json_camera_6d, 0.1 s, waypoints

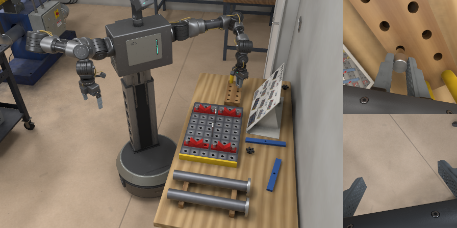R -409 -63 1768, 3 77 64, 76 40 -51, 110. L 446 -192 2245, 4 77 64, -53 -53 67, 20. Base. Camera 2238, -3 -77 -64
{"right": {"position": [-0.409, -0.063, 1.768], "rotation": [0.647, -0.504, 0.573, 0.762, 0.397, -0.511], "gripper": 0.110}, "left": {"position": [0.446, -0.192, 2.245], "rotation": [-0.849, 0.360, -0.386, -0.527, -0.528, 0.666], "gripper": 0.020}, "base": [0.000, 0.000, 0.000]}

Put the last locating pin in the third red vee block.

{"right": {"position": [-0.409, -0.063, 1.767], "rotation": [0.645, -0.503, 0.575, 0.763, 0.397, -0.510], "gripper": 0.110}, "left": {"position": [0.441, -0.192, 2.240], "rotation": [-0.856, 0.349, -0.382, -0.516, -0.529, 0.674], "gripper": 0.000}, "base": [0.000, 0.000, 0.001]}
